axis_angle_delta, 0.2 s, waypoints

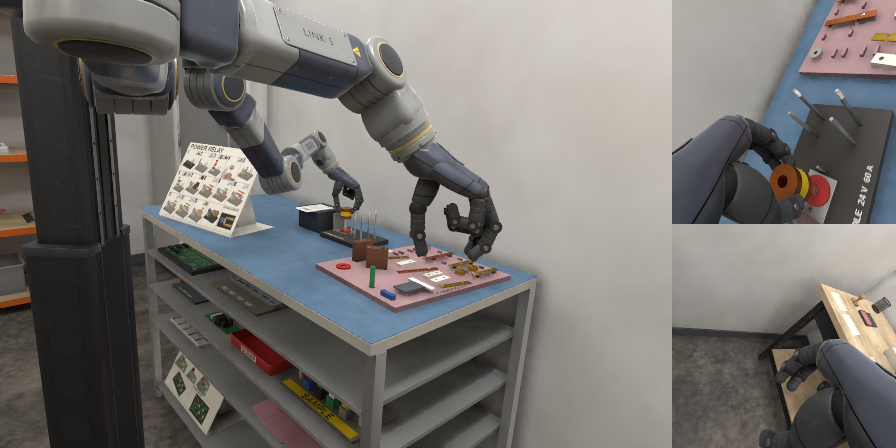R 492 -240 254, 1 0 -100, 100 0 1, 49, tips 15 14 125, 24 79 126, 6 78 125, -10 40 66, -21 40 60. L 383 663 99, -1 3 -100, -100 0 1, 27, tips 15 -26 124, 24 -66 125, 6 -69 125, -10 -43 56, -22 -42 51. Base. Camera 344 -817 428, 1 97 -25, 100 0 4

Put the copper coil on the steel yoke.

right position: 0.0 0.0 0.0; gripper: 4.9; thumb: 0.0 0.0 0.0; middle: 0.0 -0.1 0.0; ring: 0.0 0.0 0.0; little: 0.0 0.0 0.0
left position: 0.0 -0.1 -0.5; rotation: 0.58 -0.59 0.56 0.1; gripper: 1.2; thumb: 0.1 -1.7 -0.4; index: -0.1 0.7 -0.2; middle: 0.0 1.0 -0.4; ring: -0.1 0.0 0.1; little: 0.1 0.1 0.1
base: 0.0 0.0 0.0
